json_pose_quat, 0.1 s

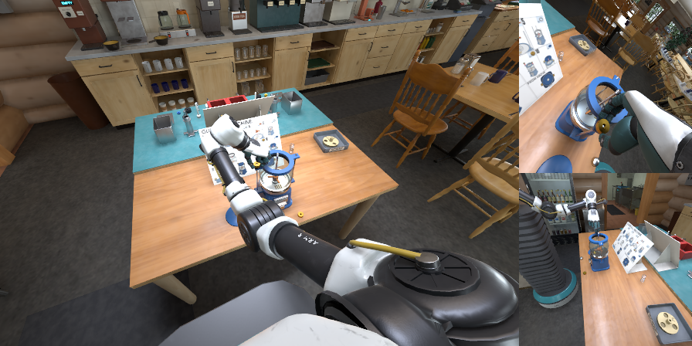R 564 -256 286, 0 1 -100, -8 -100 -1, 23, tips 7 27 123, 25 64 125, 6 66 125, -10 43 56, -22 42 51. Base. Head -25 48. Camera 65 -36 839, 61 -28 -75, -42 -91 0
{"arm": {"position": [0.564, -0.256, 0.286], "rotation": [0.007, -0.999, 0.039, 0.001], "gripper": 0.023, "thumb": [0.007, 0.027, 0.123], "index": [0.025, 0.064, 0.125], "middle": [0.006, 0.066, 0.125], "ring": [-0.010, 0.043, 0.056], "little": [-0.022, 0.042, 0.051]}, "base": [0.000, 0.000, 0.000], "head": [-0.435, 0.838]}

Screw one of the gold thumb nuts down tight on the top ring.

{"arm": {"position": [0.563, -0.255, 0.286], "rotation": [0.005, -0.981, -0.192, -0.002], "gripper": 0.035, "thumb": [0.013, 0.021, 0.124], "index": [0.025, 0.071, 0.125], "middle": [0.006, 0.072, 0.125], "ring": [-0.010, 0.042, 0.061], "little": [-0.021, 0.040, 0.056]}, "head": [-0.432, 0.839]}
